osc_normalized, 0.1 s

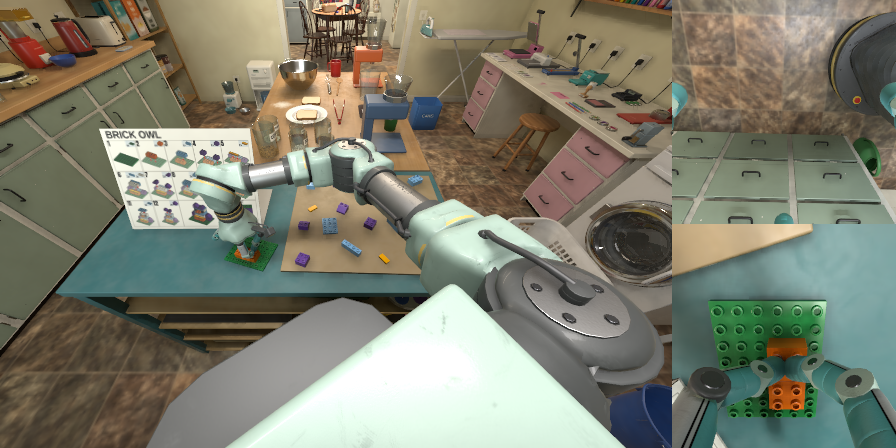R 513 -20 904, 0 0 -100, -19 98 0, 67, tips 0 -7 146, 7 4 146, -95 55 130. L 358 429 1095, 0 0 -100, 0 -100 0, 142, tips 0 82 147, 71 -41 147, -71 -41 147. Base. Head -32 50. Camera 89 -39 1437, 54 -34 -77, -53 -85 0

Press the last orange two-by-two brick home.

[0.000, 0.000, 0.000, 0.000, 0.000, 0.000, 0.03, 0.000, -0.009, 0.008, 0.000, 0.000, 0.000, 0.000, 0.000, 0.000, 0.000, 0.000, 0.000, 0.000, 0.000, 0.000, -1.00, 0.000, 0.000, 0.000, 0.000, 0.000, 0.000, 0.000, 0.000, 0.000, 0.000, 0.000, 0.000, 0.000, 0.000]
